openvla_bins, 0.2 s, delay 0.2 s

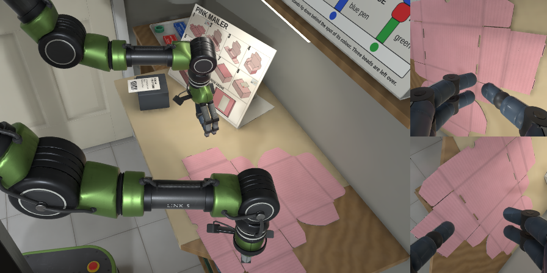R 90 214 898, 1 18 98, 3 -98 18, 56, tips 0 -37 145, 12 36 146, -12 36 146. L 10 -20 1161, 20 92 32, -39 -22 89, 6, tips 0 12 146, 12 -11 146, -12 -11 146. Base. Camera 961, 1 -71 -70

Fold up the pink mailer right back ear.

128 129 127 128 128 128 113 128 128 128 128 128 128 128 128 128 128 129 127 128 128 128 12 128 128 128 128 128 128 128 128 128 159 97 143
